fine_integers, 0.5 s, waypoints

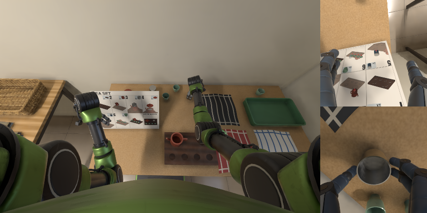R 681 -236 806, 0 0 -100, -88 47 0, 60, tips 0 -39 146, 12 38 147, -12 38 147. L 376 373 984, 0 0 -100, 26 97 0, 126, tips 0 75 145, 12 -74 147, -12 -74 147. Base. Camera 99 2 1645, 48 1 -88, 2 -100 0
68143,-23556,80612,16206,-26899,-47,5953,0,-3851,14558,1152,3829,14679,-1151,3794,14678,37598,37326,98396,4124,31101,-34,12610,0,7518,14543,1151,-7408,14653,-1152,-7408,14654,0,0,0

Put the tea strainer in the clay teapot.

68161,-23524,80508,16206,-26899,-47,3852,0,-2554,14369,1151,2706,14561,-1152,2671,14561,37564,37226,98445,4003,31137,-8,12610,0,7519,14542,1151,-7410,14652,-1152,-7410,14652,35,-2,0
